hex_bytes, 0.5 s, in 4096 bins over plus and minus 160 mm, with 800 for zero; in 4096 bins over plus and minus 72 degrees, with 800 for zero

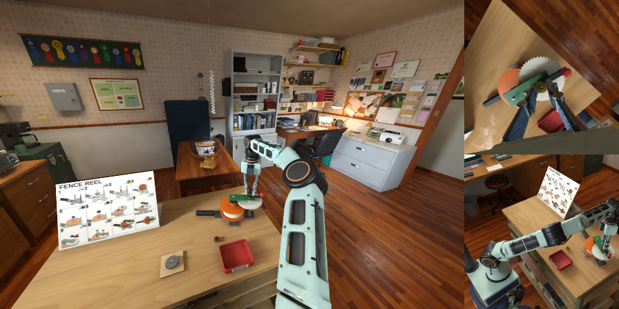R 98 511 697, 0 100 0, 96 0 -27, 24. Camera 684, 0 39 92, 100 0 0

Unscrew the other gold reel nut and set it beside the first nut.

807809805800800800B93
